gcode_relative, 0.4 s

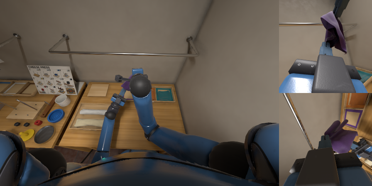R 506 2 460, 84 6 -53, -53 -3 -85, 3. L 518 81 340, 65 -50 57, -33 -86 -38, 2. Base. Camera 104 -2 832, 59 -2 -80, -3 -100 0

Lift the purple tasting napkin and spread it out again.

T1 G91 G1 X-0.5 Y-3.0 Z-4.0 A0.0 B0.0 C0.0 S0.0
T2 G91 G1 X6.1 Y16.2 Z17.1 A11.6 B-3.0 C4.4 S0.0
